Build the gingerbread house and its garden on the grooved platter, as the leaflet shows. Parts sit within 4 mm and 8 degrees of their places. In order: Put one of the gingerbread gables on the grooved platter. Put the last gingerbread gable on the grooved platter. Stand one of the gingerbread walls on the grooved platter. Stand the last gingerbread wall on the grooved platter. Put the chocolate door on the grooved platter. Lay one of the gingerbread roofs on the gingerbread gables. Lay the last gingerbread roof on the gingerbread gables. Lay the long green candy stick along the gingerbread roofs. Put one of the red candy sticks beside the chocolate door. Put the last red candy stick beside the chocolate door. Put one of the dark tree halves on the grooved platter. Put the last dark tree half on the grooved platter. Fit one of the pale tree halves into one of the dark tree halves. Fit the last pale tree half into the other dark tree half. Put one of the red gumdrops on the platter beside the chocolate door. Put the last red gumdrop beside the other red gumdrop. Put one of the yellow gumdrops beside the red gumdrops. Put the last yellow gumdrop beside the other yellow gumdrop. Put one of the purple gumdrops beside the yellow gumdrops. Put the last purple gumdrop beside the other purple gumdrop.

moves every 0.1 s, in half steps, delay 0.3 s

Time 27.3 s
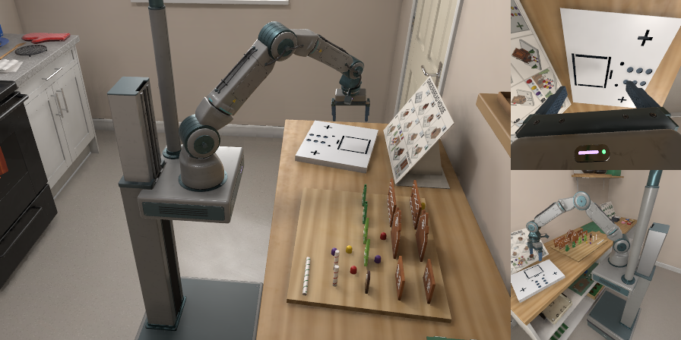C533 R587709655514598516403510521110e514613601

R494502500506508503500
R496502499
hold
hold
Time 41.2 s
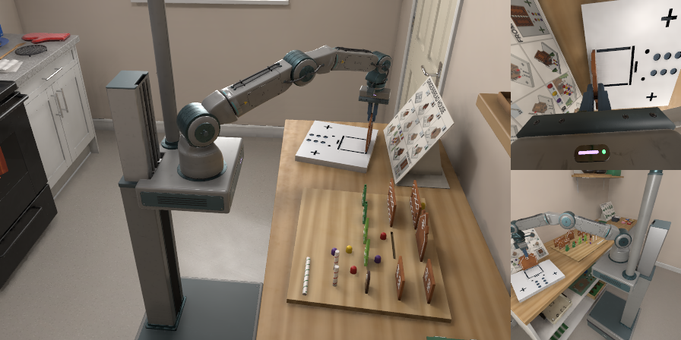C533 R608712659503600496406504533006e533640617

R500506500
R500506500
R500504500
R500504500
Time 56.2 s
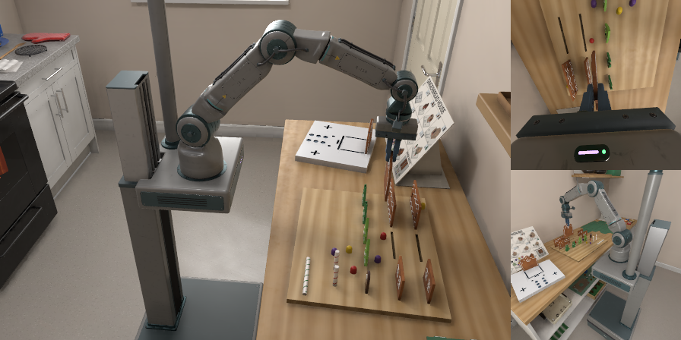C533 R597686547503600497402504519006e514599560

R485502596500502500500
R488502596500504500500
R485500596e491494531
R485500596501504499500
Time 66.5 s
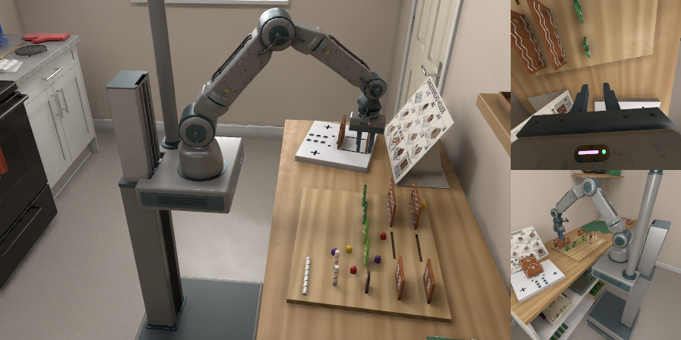C533 R587703583503600497403504524026e513596576

R500520391500498500500
R498520392500498500500
R498518392500496500500
R497516391
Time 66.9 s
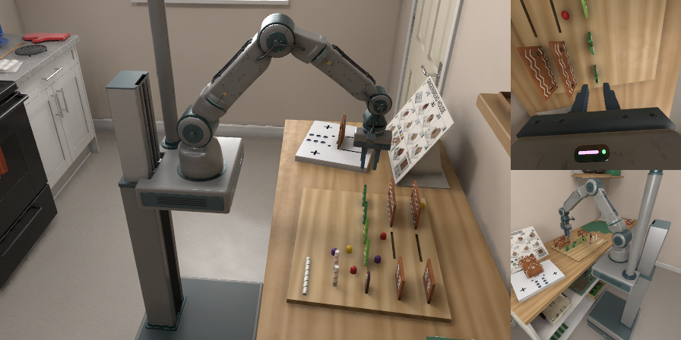C533 R587706561503600497403504522026e513597566

R497516391
R495518392500498500500
R497520394e505528442
R497520397500498500500
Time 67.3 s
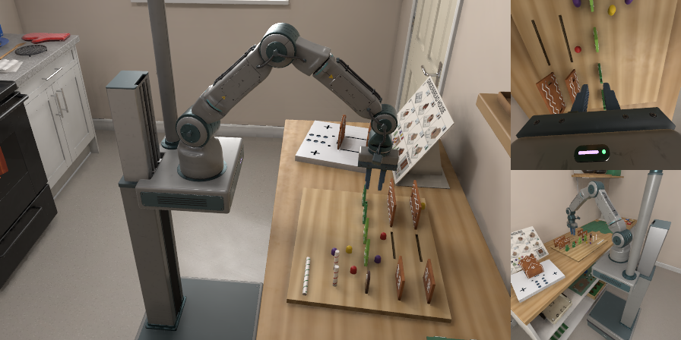C533 R587709538503600497402503520026e515601556

R497522397500498500500
R501520395499496499500
R503518394
R495518395
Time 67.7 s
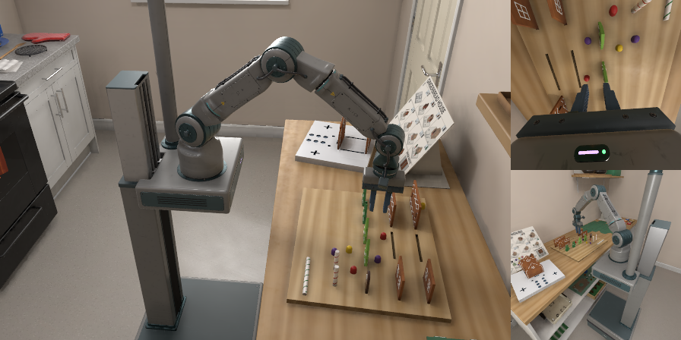C533 R586713516503600498402503519026e516607544

R490518398500498500500
R490516409
R497514422
R498510441497498500500
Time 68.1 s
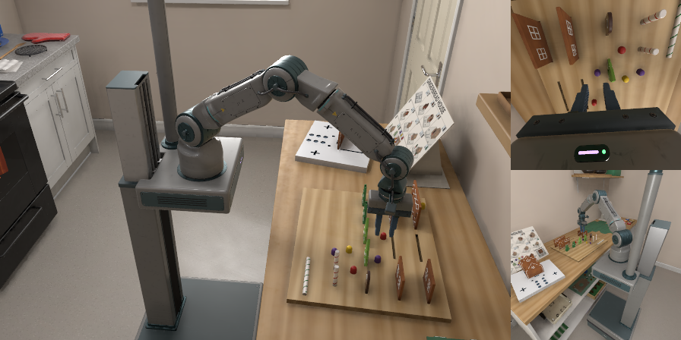C533 R586717495503600497402504517026e518615533

R499508456
R499506470
R502504482500500500500
R501502493
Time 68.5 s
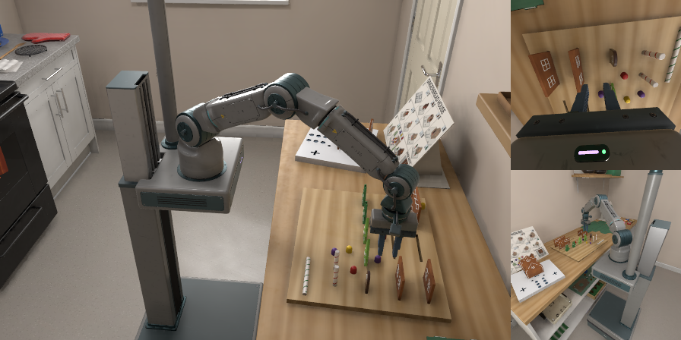C533 R585720479503600497401503515026e518624525

R501500499
hold
hold
B501500500
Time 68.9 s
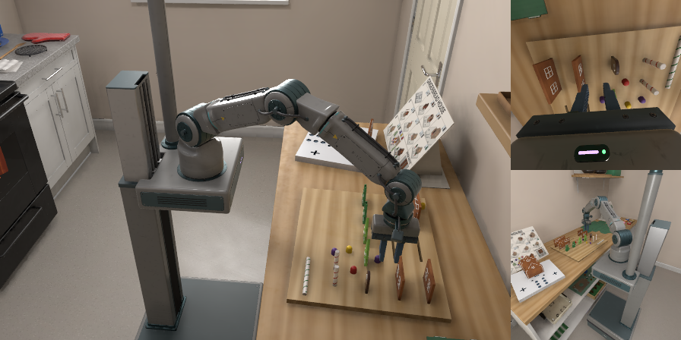C533 R585721476503600497401503515026e519627522

B509500500
B520500500
B527500499
B522500499
hold
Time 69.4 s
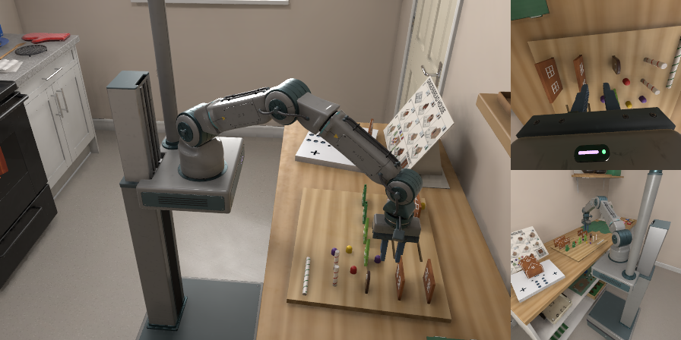C533 R587720476503600497401504515026e520627522

hold
hold
hold
hold
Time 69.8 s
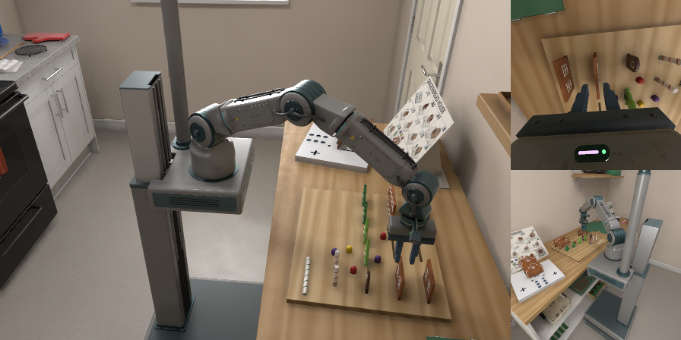C533 R595721475503600497401503515026e528627522

hold
R499504501
R501510501
R501518504
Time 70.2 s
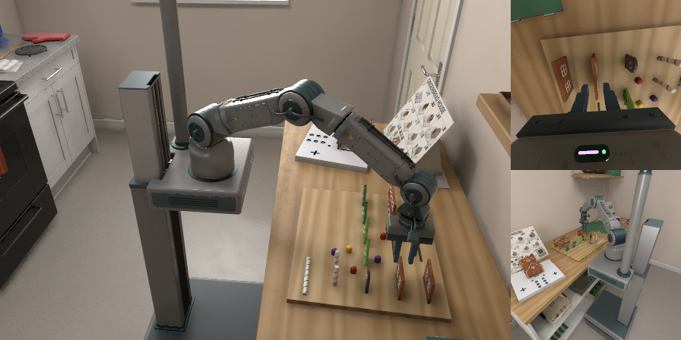C533 R594721475503600497401503515026e528627522

R501524504
R503532503
R503536500
R501534499
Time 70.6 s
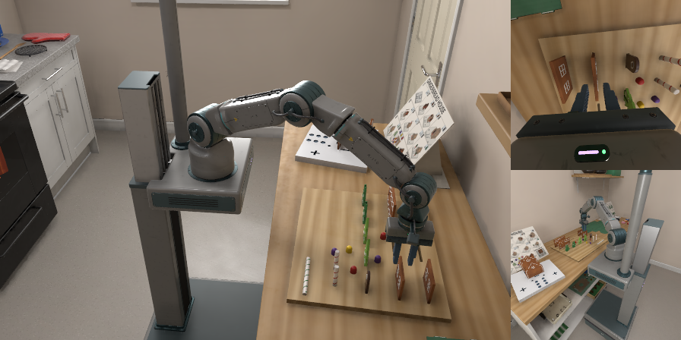C533 R594723476503600497401503515026e528628522

R497528497
R499520499
R499514499
hold
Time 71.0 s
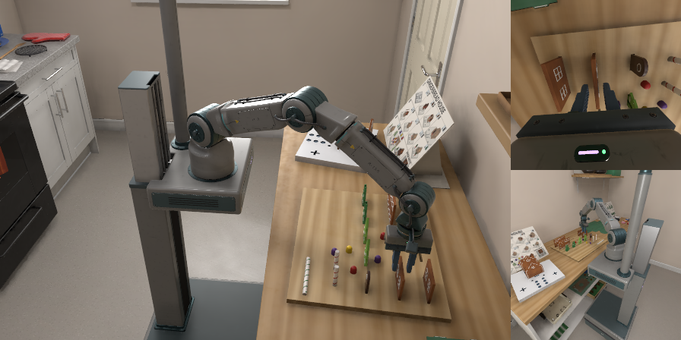C533 R595730476503600497401503515026e530631521

hold
hold
R499500501500500500495
hold
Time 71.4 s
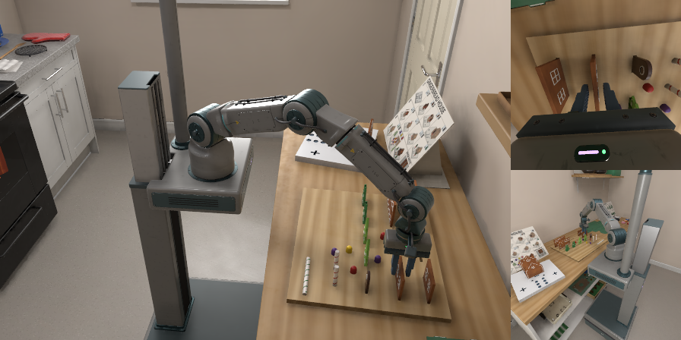C533 R595733476503600497401503515026e531633520

R499500501500500500495
hold
R500500500500500500495
hold
R500500500500500500497
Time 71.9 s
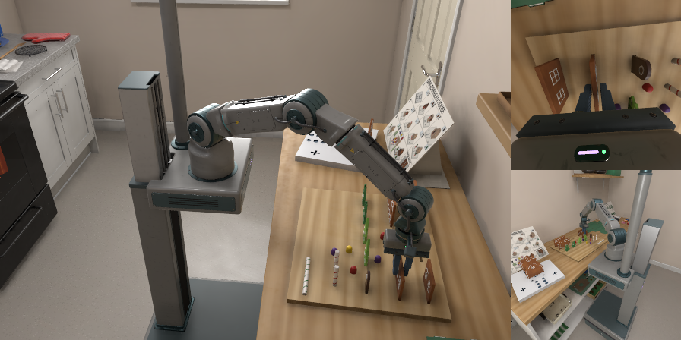C533 R594733476503600497401503515016e530633520

hold
R500498500500500500497
hold
hold
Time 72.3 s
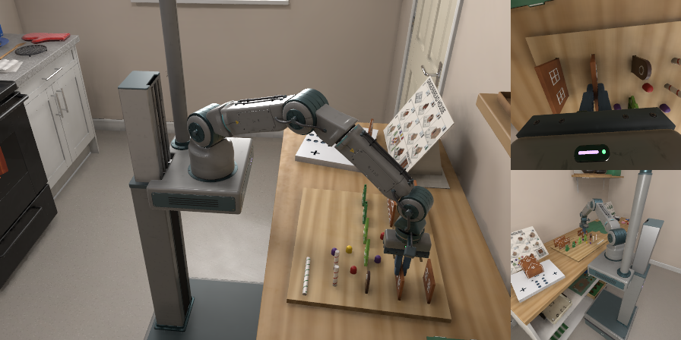C533 R595733476503600497401503515007e530633520

R500500500
hold
hold
hold
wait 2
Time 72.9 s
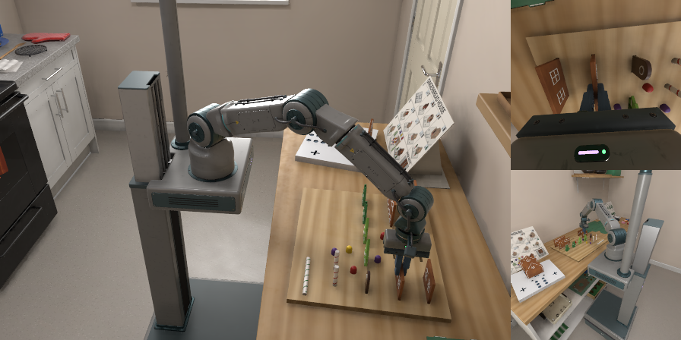C533 R595733476503600497401503515006e530633520

hold
R499494501
R499486501
R499476501
R499470501
R497462503
R496456507500498500500
R494450520500494500500
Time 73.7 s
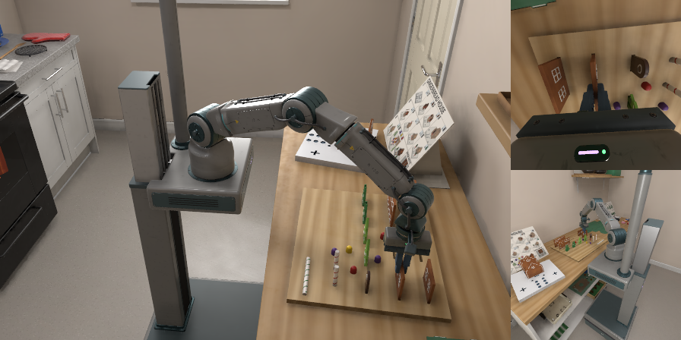C533 R595730476503600497401504515006e530631521

R493448535500490500500
R488442548500486500500
R487436555500484500500
R488432559501484501500
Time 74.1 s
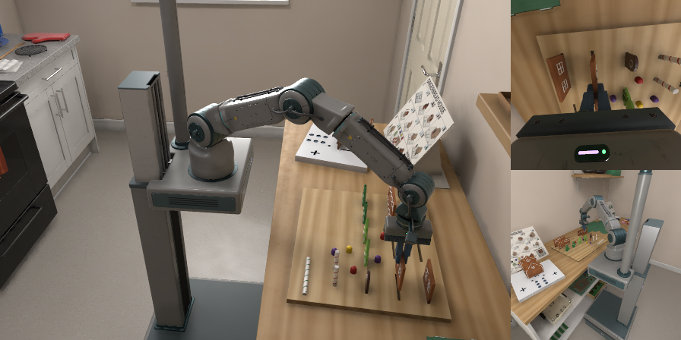C533 R594722478503600497401504513006e528625523

R491432562501482501500
R492434566501482501500
R492440569500482500500
R492452575500482500500e470454535
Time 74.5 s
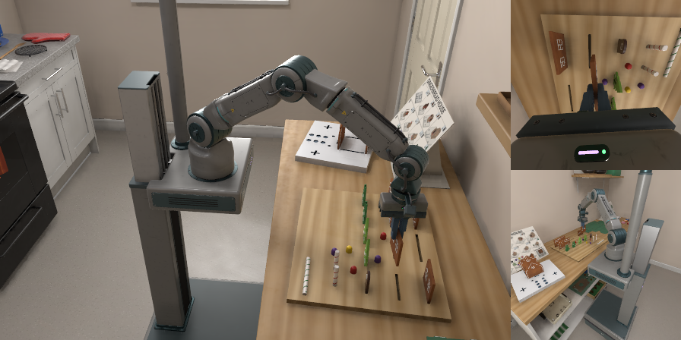C533 R591709488504600497400504503006e523612530

R494464579500482500500
R495474581501482501500
R496482585501480501500
R500490592500480500500
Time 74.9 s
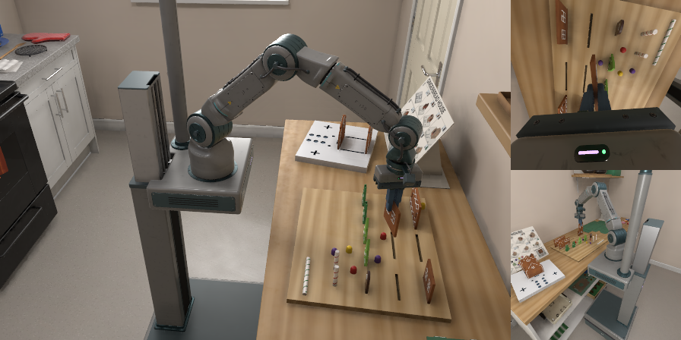C533 R589697503504600498401504490006e517602538

R503494595500482500500
R505494596501482501500
R503494595501482501500
R502496593500480500500
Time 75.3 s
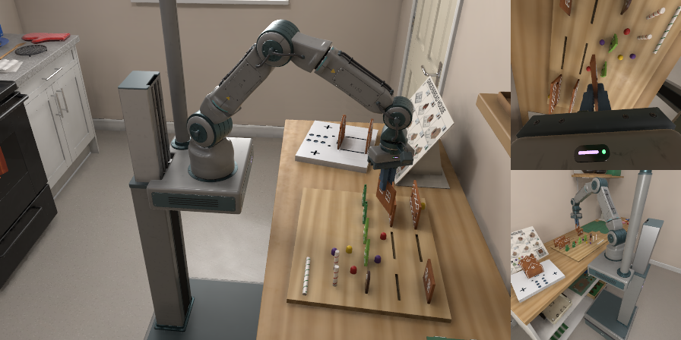C533 R589693520504600498403504476006e513595546

R502498593500480500500
R503500595500482500500
R506498595500482500500
R502500593500482500500e501496524
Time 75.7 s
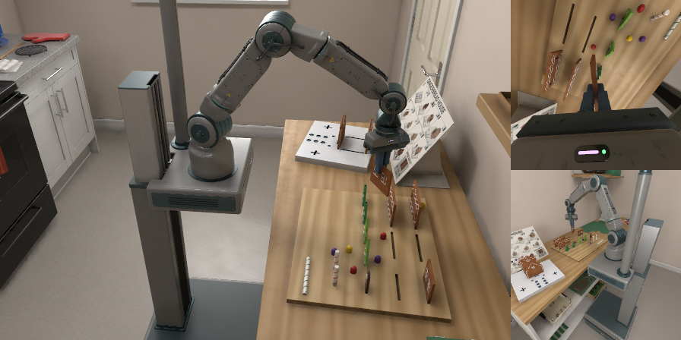C533 R589692540504600499407503463006e512592554

R500502592500480500500
R500500592501480499500
R502498596503480500500
R498496598501482501500
